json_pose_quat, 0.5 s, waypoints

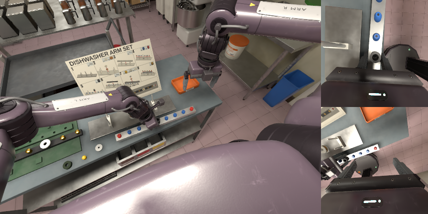R 419 -332 1022, -1 0 -100, -26 -97 0, 110. L 416 -133 826, 0 -37 -93, -100 0 0, 36. Base. Camera 121 -30 1478, 49 -21 -85, -39 -92 0
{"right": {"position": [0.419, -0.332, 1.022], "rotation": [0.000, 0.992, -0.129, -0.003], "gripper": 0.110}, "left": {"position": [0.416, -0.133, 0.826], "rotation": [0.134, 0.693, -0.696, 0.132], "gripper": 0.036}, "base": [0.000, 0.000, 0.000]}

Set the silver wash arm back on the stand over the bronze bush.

{"right": {"position": [0.419, -0.332, 1.023]}, "left": {"position": [0.445, -0.102, 0.961], "rotation": [0.135, 0.693, -0.696, 0.133], "gripper": 0.000}}
